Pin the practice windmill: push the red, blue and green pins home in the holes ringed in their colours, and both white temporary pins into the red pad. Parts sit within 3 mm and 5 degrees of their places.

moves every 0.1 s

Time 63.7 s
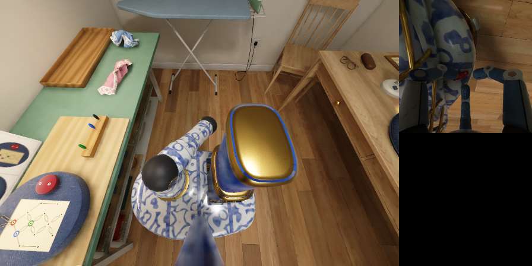C563 R475784326499600499545502589031t500476633i520512633m480512633e514650334 E408563

R500506500
R500505500
R500505499
R500505500
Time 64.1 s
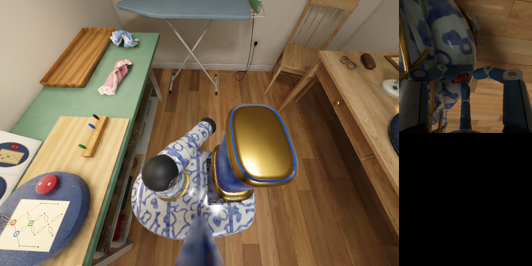C563 R475786326499600499545502589031t500476633i520512633m480512633e513652334 E408563

R500503501
R500502500
hold
hold
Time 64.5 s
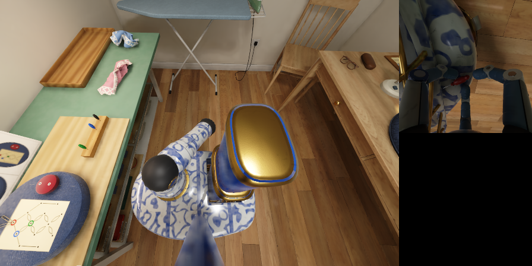C563 R475787326499600499545501589031t500476633i520512633m480512633e512653333 E408563

Rt500502500i498499500m501499500
Rt500507500i494496500m504497500
Rt500510500i494496500
Rt500504500m505497500
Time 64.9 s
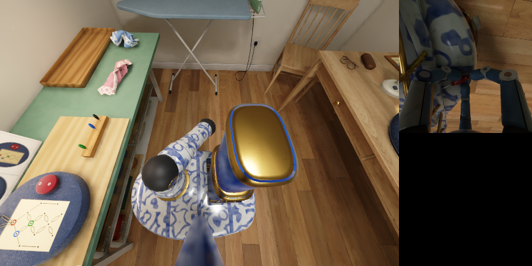C563 R475787326499600499545501589019t500484633i515509633m483509633e512653333 E408563

Rt500503500i495497500m505498500
Rt500502500m505498500
Rt500501499i497498498m502499498
Ri499500500m500499500
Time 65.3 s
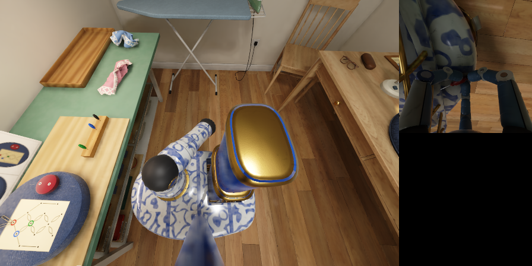C563 R475787326499600499545501589012t500485633i511506632m487508632e512653333 E408563

Rt500501498i497499498m503498498
Rt500502499
hold
Ri498499499
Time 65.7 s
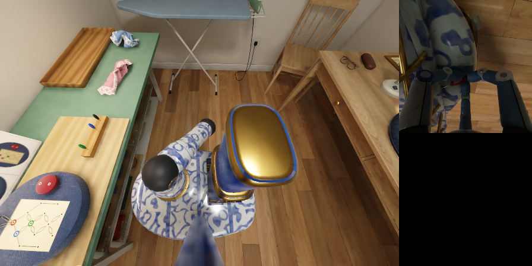C563 R475787326499600499545501589012t500485632i510506632m487508633e512653333 E408563

hold
hold
hold
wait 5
R500499500
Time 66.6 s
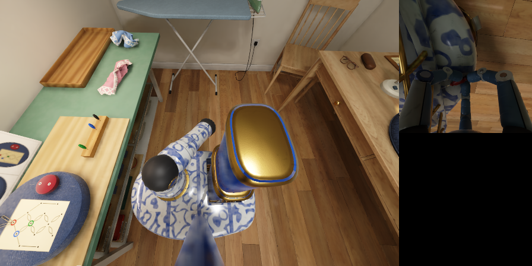C563 R475787326499600499545501589012t500485632i510506632m487508633e512653333 E408563

hold
R500498500
R500497500
R500497500
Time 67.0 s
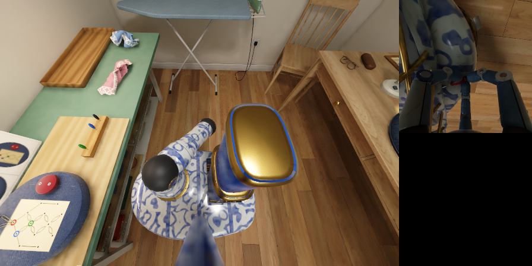C563 R475786326499600499545502589011t500485632i510506632m488508633e513653333 E408563

R500497501
R501497501
R501497500i499499499m503497498
R500497499
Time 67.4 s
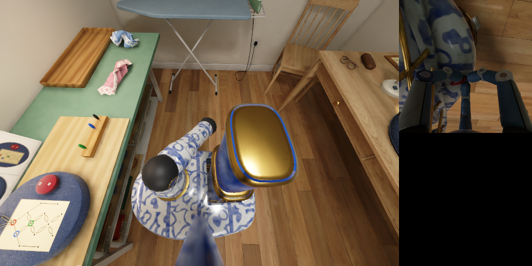C563 R476785326499600499545501589011t500485632i510506632m488508633e513652334 E408563

R500497499
R500497500
hold
R499499500
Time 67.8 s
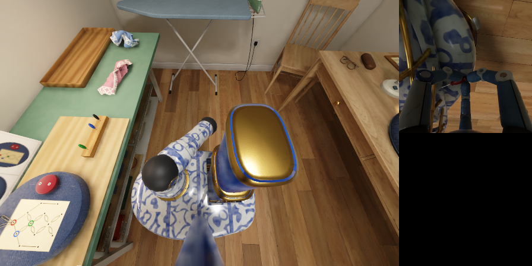C563 R476784326499600499545501589011t500485632i510506631m488508633e514651334 E408563

hold
hold
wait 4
Ri500499501m502496498
hold
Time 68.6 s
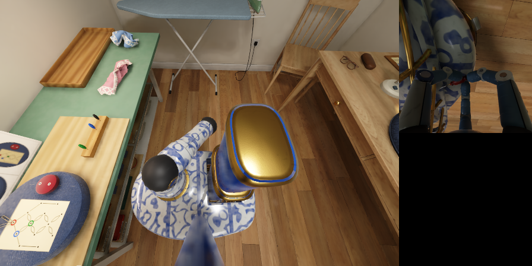C563 R475784326499600499545501589012t500485633i511506632m487507633e514651334 E408563

hold
hold
hold
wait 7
Ri499499499m503497498
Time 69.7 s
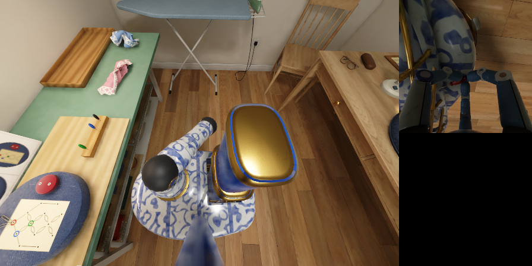C563 R475784326499600499545501589012t500485633i511505633m487507633e514651334 E408563

hold
hold
hold
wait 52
R500498500e497498502
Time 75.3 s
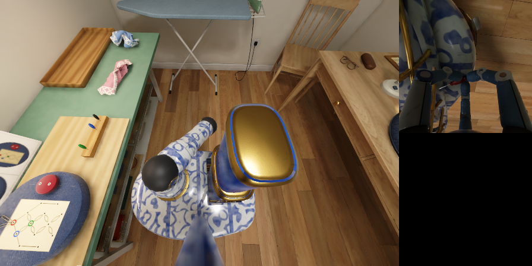C563 R475784326499600499545501589012t500485633i510505632m487507633e514651334 E408563

R500493500e497492502
R500486500e499486501
R500480500e501480500
R500474500e502476501
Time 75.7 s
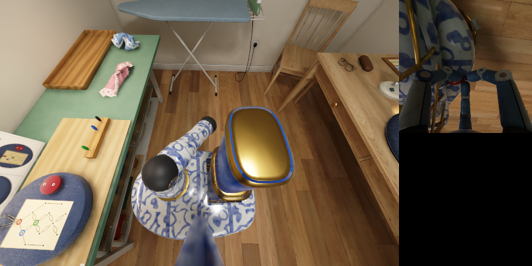C563 R475784326499600499545501589012t500485633i510505632m487507633e513650334 E408563

R500474500e502476501
R500480500e500480500
R500481500e499481500
R500479500e500480500
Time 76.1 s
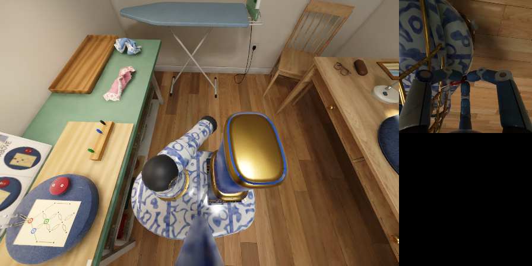C563 R475783326499600499545501589012t500485633i510505632m487507633e514649335 E408563

R500480500e500480500
R500481500e499481500
R500481500e499481500
R500481500e500481500
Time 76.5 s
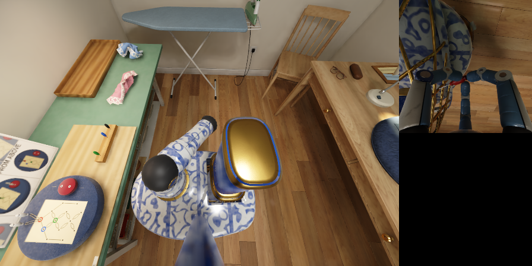C563 R475783326499600499545501589012t500485633i510505632m487507633e514649335 E408563

R500481500e500482500
R500486500e498485499
Re496493499
hold
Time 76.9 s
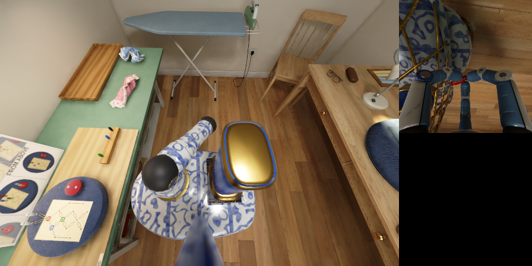C563 R475785326499600499545502589012t500485633i510505632m487507633e513651334 E408563

hold
hold
hold
R500499502
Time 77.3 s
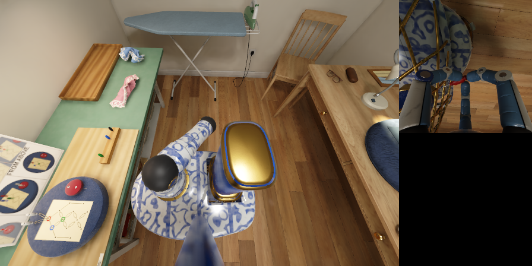C563 R475784326499600499545502589012t500485633i510505632m487507633e513651335 E408563

R500498504
R499498507
R499498510
R499496514500499500500
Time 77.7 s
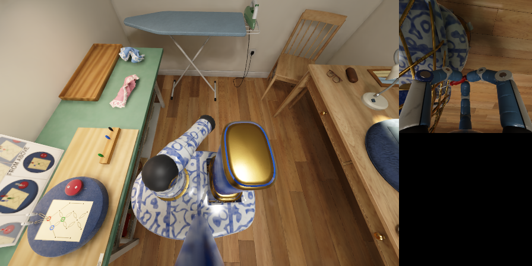C563 R475784329499600499545501589012t500485633i510505632m487507633e512649336 E408563

R498494517
R497493521500499500500
R497492525500498500500
R497490527500498500500
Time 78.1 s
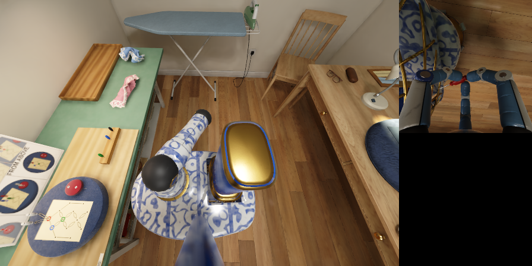C563 R474781337499600499543501590012t500485633i511505632m487507633e507644341 E408563

R498488530500498500500
R498487531500498500500
R497485531500498500500
R497484530500498500500e470476516
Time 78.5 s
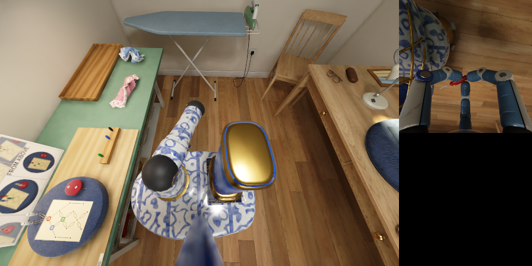C563 R473775352499600499540501591012t500485633i511505632m487507633e498636348 E408563

R496483528500498500500e467476515
R496482526500497500500e471477511
R496482523500497500500e476479508
R495481521500498500500e487482505
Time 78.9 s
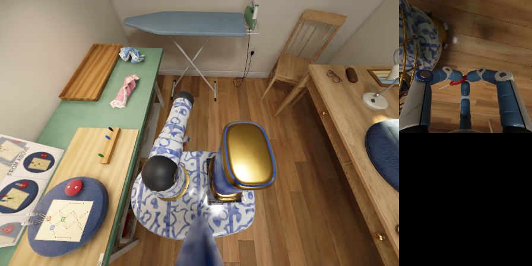C563 R471767364499600499537501593012t500485633i511505632m487507633e486626353 E408563

R495480519500498499500e501485502
R496477518500497500500
R497474519499497500500
R496472519499497500500
